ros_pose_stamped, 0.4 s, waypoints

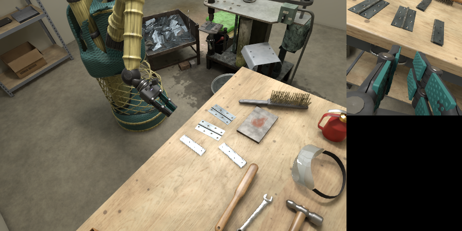R 387 -842 936, 67 -54 -51, -62 -78 -1, 23. Camera 469 -1481 1673, -7 63 -77, 99 -4 -13
pose: {position: {x: 0.3867, y: -0.8417, z: 0.9362}, orientation: {x: 0.819, y: -0.289, z: 0.469, w: 0.161}}
gripper: {position: 0.0229}

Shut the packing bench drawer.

pose: {position: {x: 0.4774, y: -0.8257, z: 0.9662}, orientation: {x: 0.858, y: -0.240, z: 0.438, w: 0.122}}
gripper: {position: 0.0304}
